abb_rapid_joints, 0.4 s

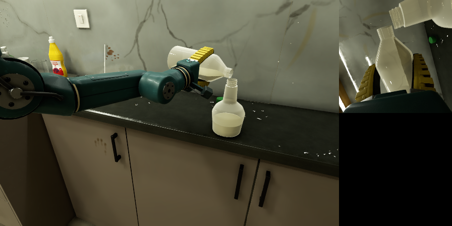R joints 16 5 2 74 0 9 94, 548 -216 204, 96 -27 0, 2 7 -100, 78. Torso joints 530. Camera -112 -379 391, 81 37 -46, 40 -91 -2
MoveAbsJ [15.7,5.5,2.5,73.7,0.1,8.5,94.3], vmax, fine, tool0;
g_MoveTo 78.5;
Set_torso [530.0];

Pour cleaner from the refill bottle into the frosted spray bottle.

MoveAbsJ [15.8,5.2,2.8,74.1,-1.0,7.9,98.0], vmax, fine, tool0;
g_MoveTo 68.8;
